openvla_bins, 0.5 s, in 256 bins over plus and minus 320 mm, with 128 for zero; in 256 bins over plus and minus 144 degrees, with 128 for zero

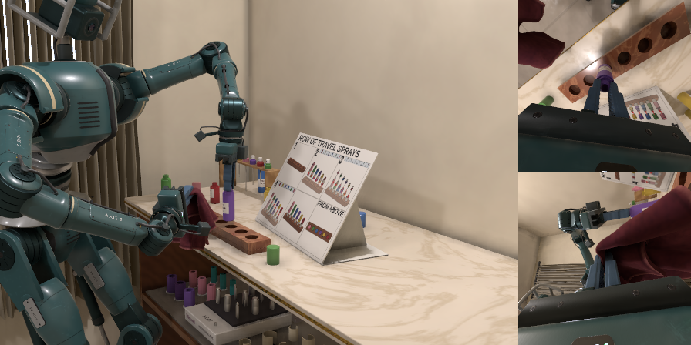R -172 47 1416, 24 -44 87, 8 90 43, 5. L -82 36 1592, -5 98 19, 26 -17 95, 15. Base. Camera 497, 0 -98 -20

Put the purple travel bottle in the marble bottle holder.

128 128 128 128 128 128 0 130 140 132 128 128 128 1 128 128 128
